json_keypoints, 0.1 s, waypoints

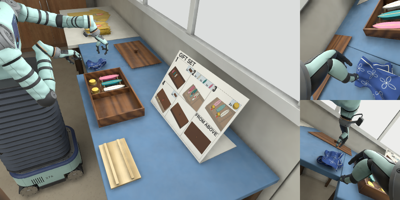R 361 1 87, 42 21 -88, 90 -21 38, 26, tips 12 13 105, 13 66 105, 5 37 62. L 532 61 84, -19 3 -98, -91 37 19, 17, tips 12 -18 104, 13 -60 105, 5 -37 63. Base. Camera 295 -1203 677, 33 71 -62, 91 -41 2
{"right": {"points": [310.2, -24.6, 192.7, 340.1, 5.5, 78.1, 381.5, -4.2, 95.6], "thumb": [12.5, 12.7, 105.0], "index": [12.9, 65.8, 105.3], "middle": [5.5, 36.6, 62.1]}, "left": {"points": [554.9, 56.9, 201.8, 514.8, 67.5, 87.7, 548.6, 53.6, 80.6], "thumb": [12.3, -18.5, 104.4], "index": [12.7, -60.0, 105.3], "middle": [5.2, -36.6, 62.6]}, "base": [0.0, 0.0, 0.000]}

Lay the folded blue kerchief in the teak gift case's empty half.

{"right": {"points": [310.7, -25.9, 192.8, 339.9, 4.9, 78.2, 381.4, -4.2, 95.5], "thumb": [12.6, 12.7, 105.0], "index": [12.5, 65.9, 105.3], "middle": [5.5, 36.7, 62.1]}, "left": {"points": [563.3, 56.2, 200.7, 517.8, 64.5, 88.0, 557.1, 54.7, 79.0], "thumb": [13.1, -15.5, 104.4], "index": [12.7, -62.9, 105.3], "middle": [5.2, -36.4, 62.0]}, "base": [0.0, -0.1, 0.000]}
